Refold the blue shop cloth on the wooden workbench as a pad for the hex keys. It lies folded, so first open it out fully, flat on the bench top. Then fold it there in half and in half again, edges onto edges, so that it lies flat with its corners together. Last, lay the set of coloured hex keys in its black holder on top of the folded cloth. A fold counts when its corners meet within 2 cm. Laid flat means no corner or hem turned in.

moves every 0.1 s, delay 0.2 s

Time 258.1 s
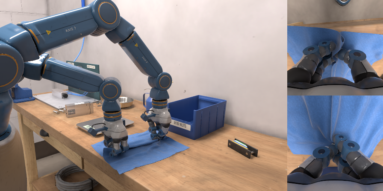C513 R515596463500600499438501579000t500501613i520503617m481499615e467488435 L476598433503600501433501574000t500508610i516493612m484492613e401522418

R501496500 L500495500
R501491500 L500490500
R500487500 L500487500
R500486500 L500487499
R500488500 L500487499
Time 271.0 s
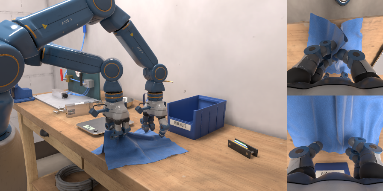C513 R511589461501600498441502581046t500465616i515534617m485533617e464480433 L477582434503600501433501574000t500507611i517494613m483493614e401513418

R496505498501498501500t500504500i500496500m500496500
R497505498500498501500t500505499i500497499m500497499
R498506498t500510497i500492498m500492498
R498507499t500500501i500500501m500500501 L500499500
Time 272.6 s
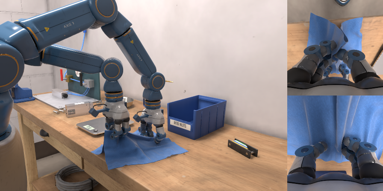C513 R509596460500600499438501579033t500472616i515527617m485527617e466483434 L477582434503600501433501574000t500507611i517494613m483493614e401513418

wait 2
R500503499
R499503500
R498503501t500506498i500495499m500495499
R497503502t500512495i500491496m500490496
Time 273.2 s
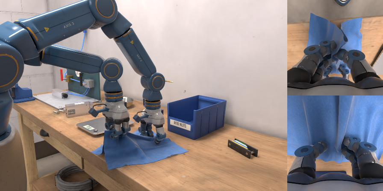C513 R509596460500600499438501579033t500472616i515527617m485527617e466483434 L477582434503600501433501574000t500507611i517494613m483493614e401513418

R497503503t500516492i500488494m500487494
R498502503i500490496
R498501503t500508497i500493498m500493498
R498500502
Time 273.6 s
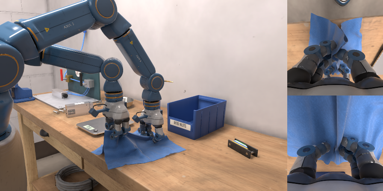C513 R508597461500600499438501579012t500484610i515518613m485517613e465484435 L477582434503600501433501574000t500507611i517494613m483493614e401513418

R498500501i500496500m500497500
R499501501t500502500i500496499m500497499
R499503500t500503500m500496499
R500503500i500497499
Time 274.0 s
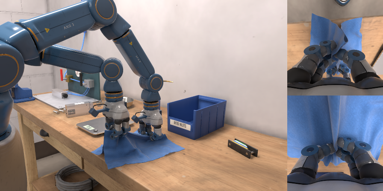C513 R507598462500600499438501579001t500489609i515512612m485512612e465484436 L477582434503600501433501574000t500507611i517494613m483493614e401513418

R500503500t500502500
Rt500502500i500497500m500497500
R500504499
Rt500502499i500497499
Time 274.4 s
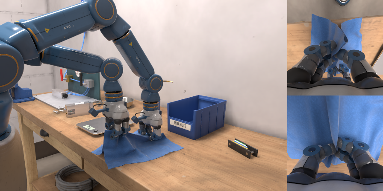C513 R507598462500600499438501579000t500491609i515509612m485509612e465485436 L477582434503600501433501574000t500507611i517494613m483493614e401513418

R500503499t500503499i500497499m499497499
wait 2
Ri500497499m499497499
Rt500504498i500496498
Rm499496498
R501500499500499500500t500503499i500497499m499497499 L501498499500500499500t500493495i498505496m502506496
R503494499 L503495498500500498500t500494496i498505497
R505485498499498499500 L504491497499499497500i498504498m502505497
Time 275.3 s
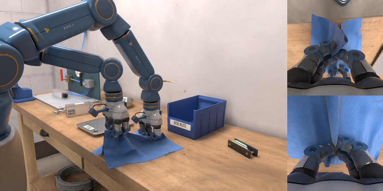C513 R507598462500600499438501579000t500492610i515509613m485508613e465484435 L477582434503600501433501574000t500507611i517494613m483493614e401512419

R506476498498497499500 L505487494498499496500t500495497
R507472498498496500500 L506485493498499496500
R509471498499496500500 L507484493498499495500
R509472497498497499500 L508484492497499495500
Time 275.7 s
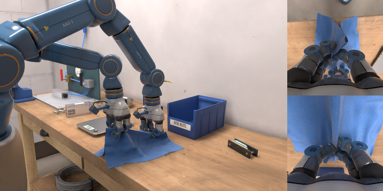C513 R509590462501600497435503576000t500492610i516509613m484508613e464479433 L479577432508600500432506574000t500507611i517494613m483493614e400508420

R509472496497498498500 L508484492497499495500
R510473495497498499500 L509485491497500495500m502505497
R511476492497499499500 L509486491497500496500
R512477490496500498500m501497499 L510486491497500496500
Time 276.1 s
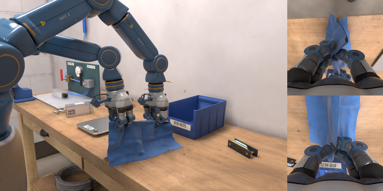C513 R513577460503600494432507573000t500492610i516509613m484508613e462473430 L483570428515599496432514572000t500507611i517494614m483493614e399504421

R511476490496500498500 L509485491497500496500
R511476491496500498500 L508486492497500496500
R510478491496500498500e495495499 L507488493498500496500
R509481493497501498500 L506491494498500497500
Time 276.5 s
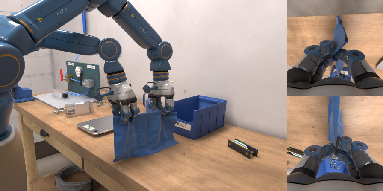C513 R518567456506599489432512572000t500492610i516509613m484508613e461469428 L487564425521597491433521571000t500507611i517494614m483493614e399502420

R507486495498501499500 L504494496
R504492496498500499500 L502496498499499499500
R502497498
hold
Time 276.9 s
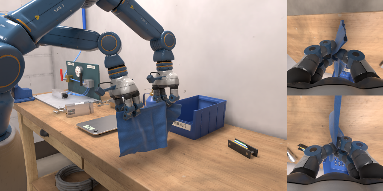C513 R522559453508598484433517572000t500492610i516509613m484508613e460468427 L489560423525596489434525571000t500507611i517494614m483493614e399501419

hold
hold
hold
hold
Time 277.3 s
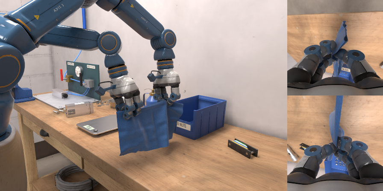C513 R522559453508598484433518572000t500492610i516508613m484508613e460468427 L489560422525596489434526570000t500507611i517494614m483493614e399501420

hold
hold
hold
hold
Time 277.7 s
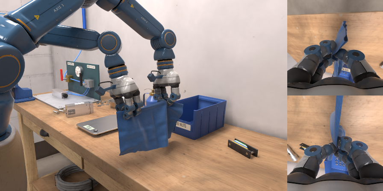C513 R522559453508598484433518572000t500492610i516508613m484508613e460468427 L489560422525596489434526570000t500507611i517494614m483493614e399501420

hold
hold
hold
hold
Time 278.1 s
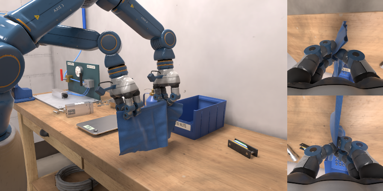C513 R522559453508598484433518572000t500492610i516508613m484508613e460468427 L489560422525596489434526570000t500507611i517494614m483493614e399501420

hold
hold
hold
hold
